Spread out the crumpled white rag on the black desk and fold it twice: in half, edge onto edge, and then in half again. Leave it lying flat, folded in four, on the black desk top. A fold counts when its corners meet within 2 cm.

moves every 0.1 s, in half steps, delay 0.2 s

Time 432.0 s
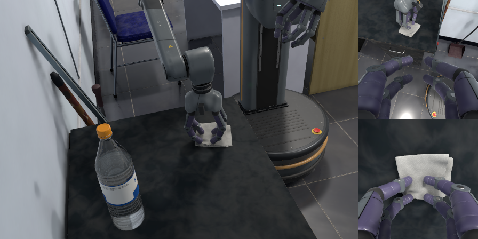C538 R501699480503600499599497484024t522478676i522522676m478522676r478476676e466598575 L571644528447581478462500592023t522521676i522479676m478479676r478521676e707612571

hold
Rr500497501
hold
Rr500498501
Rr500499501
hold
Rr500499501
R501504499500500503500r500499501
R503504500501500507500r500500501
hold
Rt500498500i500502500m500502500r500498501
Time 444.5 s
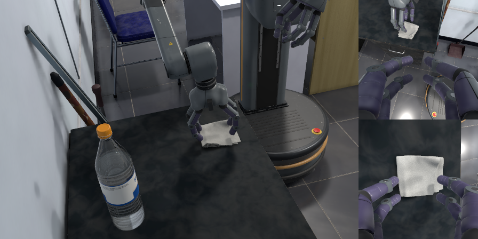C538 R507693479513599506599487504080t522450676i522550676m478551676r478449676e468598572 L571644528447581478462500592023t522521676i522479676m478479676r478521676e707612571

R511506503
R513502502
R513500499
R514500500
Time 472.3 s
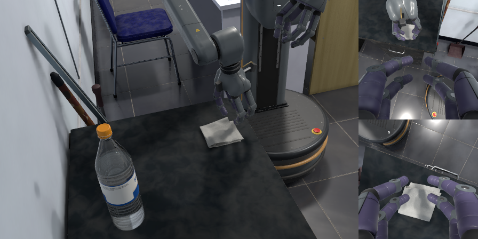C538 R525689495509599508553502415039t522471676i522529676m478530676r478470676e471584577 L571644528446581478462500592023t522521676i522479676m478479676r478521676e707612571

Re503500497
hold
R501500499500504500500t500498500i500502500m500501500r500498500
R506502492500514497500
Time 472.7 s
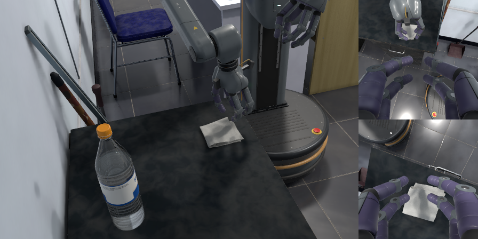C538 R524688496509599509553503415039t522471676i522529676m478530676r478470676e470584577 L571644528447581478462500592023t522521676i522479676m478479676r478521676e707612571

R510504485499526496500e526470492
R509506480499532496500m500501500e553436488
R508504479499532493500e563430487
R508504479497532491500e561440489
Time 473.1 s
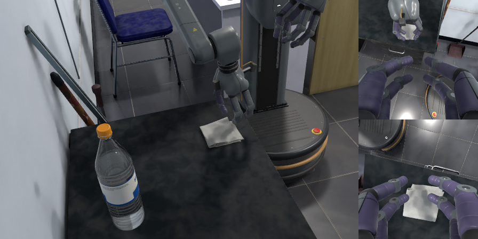C538 R526689494512599507541502409043t522469676i522531676m478531676r478469676e473582576 L571644528447582478462500592023t522521676i522479676m478479676r478521676e707612571

R508506479497534494500e558450489
R508506479497534494500e555458488
R509506480497532491500e551466490
R509506483497526494500e541476491
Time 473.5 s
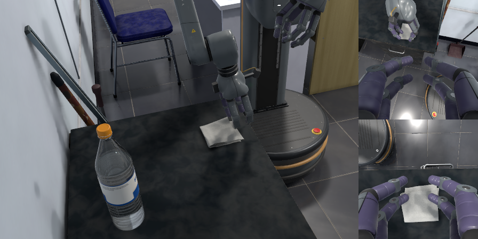C538 R528690489518598503517500401043t522469676i522531676m478531676r478469676e487568573 L571644528447582478462500592023t522521676i522479676m478479676r478521676e707612571

R505510487497520497500e528488492
R502514493497510497500e513498493
R501518499
R500518500
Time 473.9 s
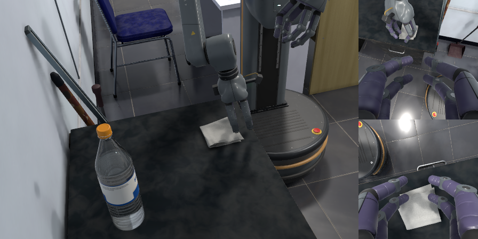C538 R529693485522598498499498400043t522469676i522531676m478531676r478469676e497563570 L571644528447581478462500592023t522521676i522479676m478479676r478521676e707612571

R500518500500500500500
R500518500
R501516501
R501510501
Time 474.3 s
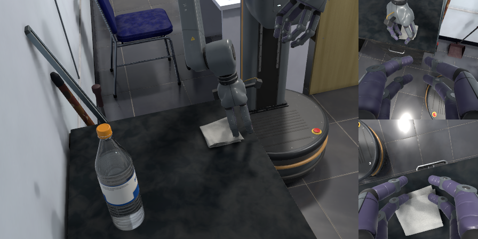C538 R529697485522598498499498400043t522469676i522531676m478531676r478469676e497565568 L571644528447581478462500592023t522521676i522479676m478479676r478521676e707612571

hold
hold
hold
R500502500500496500500t500498500i500502500m500503500r500498500
R501502499500490500500t500496500i500505500m500505500r500495500
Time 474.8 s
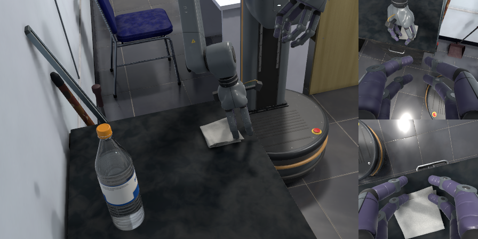C538 R530698485522598497499498400043t522469676i522531676m478531676r478469676e497565567 L571644528447581478462500592023t522521676i522479676m478479676r478521676e707612571

R504502499500488500500i500504500m500506501r500495500
R506502497501490499500m500506501r500495501e485514495
R503502497501494499500r500496501
Rm500505501
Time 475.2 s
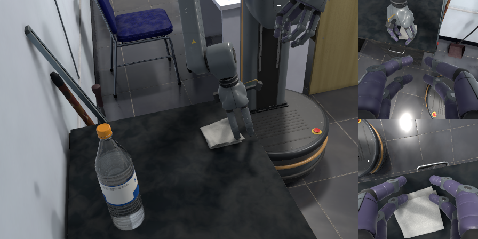C538 R530698485521598499505498400051t522465676i522535676m478534675r478466675e495567566 L571644528447581478462500592023t522521676i522479676m478479676r478521676e707612571

hold
hold
R500496500
R500488500
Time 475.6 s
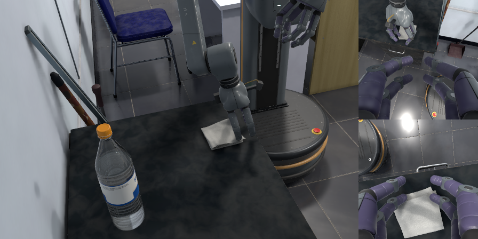C538 R530698485522598499507498400051t522465676i522535676m478535676r478464676e495567566 L571644528447581478462500592023t522521676i522479676m478479676r478521676e707612571

R500474500m500503501
R500462500500498500500t500504500i500496500m500496500r500504500e490492518
R494462500499486501500m500494500r500506500e481498518
R487470498499472501500i500496500m500494499e474510511
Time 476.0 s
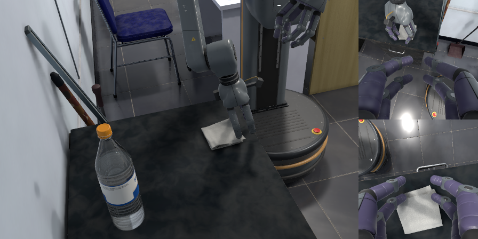C538 R530694485522598500507498400051t522465676i522535676m478539677r478463676e495566568 L571644528447581478462500592023t522521676i522479676m478479676r478521676e707612571

R483484497497466503500t500502500i500496500m500496499r500504499e469522505
R482496495497466503500t500508498i500489497m500488497r500511497e475522499
R485500495497466503500t500501500i500500501m500498500r500501500e486518494
R486500497497466503500t500498501i500503501
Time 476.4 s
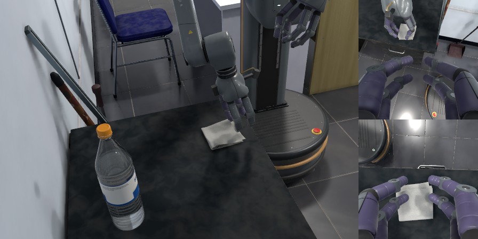C538 R527689484520598502531496405038t522471675i522528675m478530675r478471675e488569571 L571644528447581478462500592023t522521676i522479676m478479676r478521676e707612571

R484500498498468504500t500496501
R483498497498468504500
R486500497499466501500
R486500497497466503500e482522498
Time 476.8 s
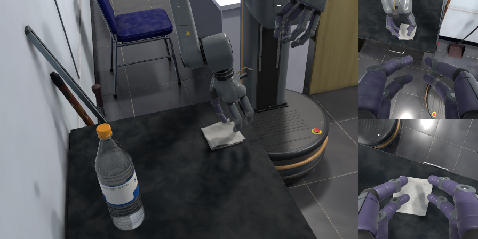C538 R523689484517598505554495416042t522469676i522530676m478530676r478470676e486571570 L571644528447581478462500592023t522521676i522479676m478479676r478521676e707612571

R483500497497468503500e475528499
R483498497497468503500e482520498
R484500498497466503500
R486500497497466503500
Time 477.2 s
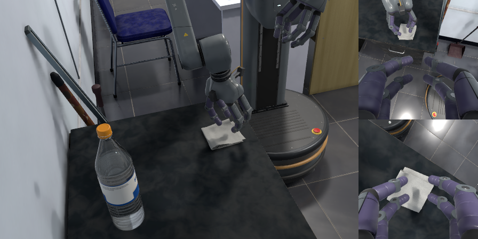C538 R519689483514599507574494433042t522469676i522531676m478530676r478470676e482576570 L571644528447581478462500592023t522521676i522479676m478479676r478521676e707612571

R485498495497468503500
R484498498497468503500
R484500498497466503500
R486500497497466503500
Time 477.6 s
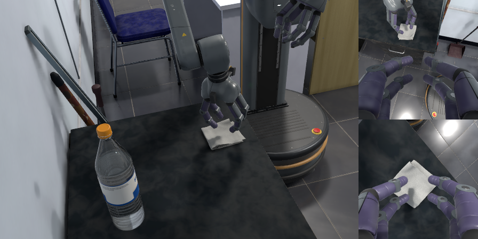C538 R516689482510599508589495454042t522469676i522531676m478530676r478470676e481578569 L571644528447581478462500592023t522521676i522479676m478479676r478521676e707612571

R486500497498468504500
R484500498497468503500
R484498498497466503500
R484498498497466503500
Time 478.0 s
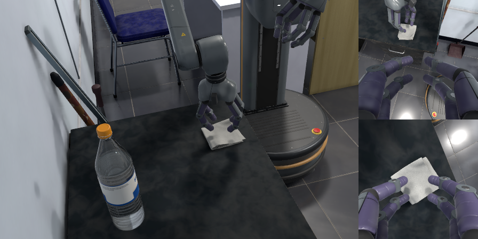C538 R512689482506599508598496479042t522469676i522531676m478530676r478470676e480579569 L571644528447581478462500592023t522521676i522479676m478479676r478521676e707612571

R483500497497468503500
R484500498497468503500
R484500498497466503500
R486498497497466503500
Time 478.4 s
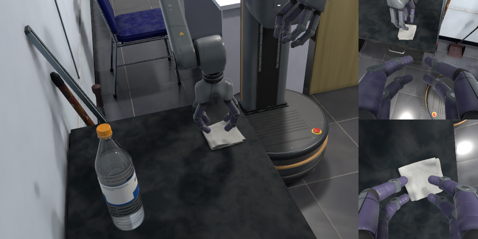C538 R508689481502600507600497504042t522469676i522531676m478530676r478470676e478580570 L571644528447581478462500592023t522521676i522479676m478479676r478521676e707612571

R486498497497468503500
R486500497497470503500
R490500498499482501500
hold
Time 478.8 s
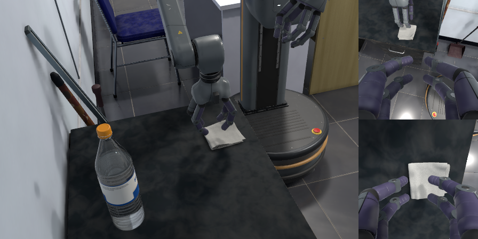C538 R505689481499600505596499529042t522469676i522531676m478530676r478470676e477581571 L571644528447581478462500592023t522521676i522479676m478479676r478521676e707612571

hold
hold
R509508495500504500500t500497500i500503500m500503500r500497500
R517516486500508500500
R520520483500510500500
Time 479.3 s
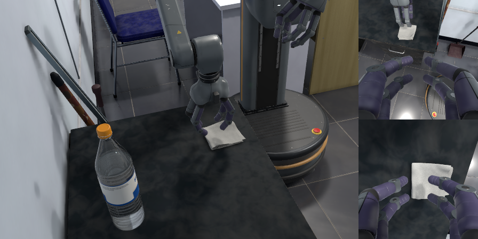C538 R505689480499600505595499531042t522469676i522531676m478531676r478470676e477581570 L571644528447581478462500592023t522521676i522479676m478479676r478521676e707612571

R520518486500510500500
R516518490500508500500
R510518493499506499500
R507518496
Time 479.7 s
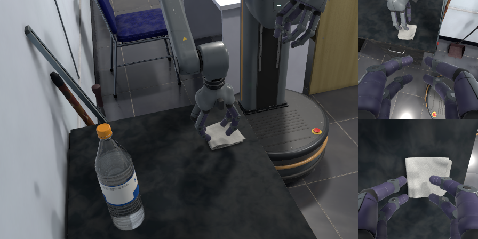C538 R509693477499600505597499524048t522466676i522533676m478533676r478467676e481582565 L571644528447581478462500592023t522521676i522479676m478479676r478521676e707612571

R506518500
R507510502500500500500
R508502503
R510500504
